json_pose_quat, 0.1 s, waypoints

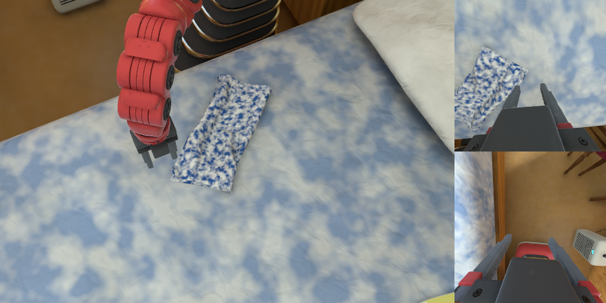R 640 101 779, 0 0 -100, 0 -100 0, 80. L 369 605 705, 0 1 -100, 100 -4 0, 43. Camera 419 997 1617, -19 -35 -92, -90 43 2
{"right": {"position": [0.640, 0.101, 0.779], "rotation": [0.001, 1.000, 0.000, -0.001], "gripper": 0.080}, "left": {"position": [0.369, 0.605, 0.705], "rotation": [0.004, -0.721, -0.693, -0.002], "gripper": 0.043}}

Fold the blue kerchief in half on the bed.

{"right": {"position": [0.640, 0.102, 0.779], "rotation": [0.000, 1.000, 0.000, -0.001]}, "left": {"position": [0.392, 0.582, 0.723], "rotation": [0.001, -0.719, -0.695, 0.001], "gripper": 0.060}}
